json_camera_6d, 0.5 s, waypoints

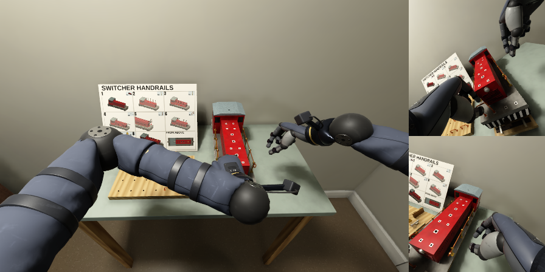R 220 39 568, -42 66 62, -2 -69 72, 4, tips 15 32 125, 16 60 125, 6 43 74, -10 40 66, -21 39 59. L 78 124 529, -1 50 86, 14 86 -50, 2, tips 15 -34 125, 16 -59 126, 7 -43 74, -10 -40 66, -21 -39 60. Base. Camera 1377, 0 -76 -65
{"right": {"position": [0.220, 0.039, 0.568], "rotation": [-0.905, -0.294, -0.307, -0.021, -0.690, 0.724], "gripper": 0.004, "thumb": [0.015, 0.032, 0.125], "index": [0.016, 0.060, 0.125], "middle": [0.006, 0.043, 0.074], "ring": [-0.010, 0.040, 0.066], "little": [-0.021, 0.039, 0.059]}, "left": {"position": [0.078, 0.124, 0.529], "rotation": [0.990, -0.118, 0.075, 0.140, 0.857, -0.496], "gripper": 0.002, "thumb": [0.015, -0.034, 0.125], "index": [0.016, -0.059, 0.126], "middle": [0.007, -0.043, 0.074], "ring": [-0.010, -0.040, 0.066], "little": [-0.021, -0.039, 0.060]}, "base": [0.000, 0.000, 0.000]}

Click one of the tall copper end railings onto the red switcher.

{"right": {"position": [0.220, 0.039, 0.568], "rotation": [-0.905, -0.294, -0.306, -0.021, -0.690, 0.724], "gripper": 0.004, "thumb": [0.015, 0.032, 0.124], "index": [0.015, 0.060, 0.125], "middle": [0.006, 0.044, 0.074], "ring": [-0.010, 0.040, 0.067], "little": [-0.021, 0.039, 0.059]}, "left": {"position": [0.076, 0.118, 0.519], "rotation": [0.990, -0.118, 0.075, 0.140, 0.857, -0.496], "gripper": 0.002, "thumb": [0.015, -0.034, 0.125], "index": [0.016, -0.059, 0.126], "middle": [0.007, -0.043, 0.073], "ring": [-0.010, -0.040, 0.066], "little": [-0.021, -0.039, 0.060]}, "base": [0.000, 0.000, 0.000]}
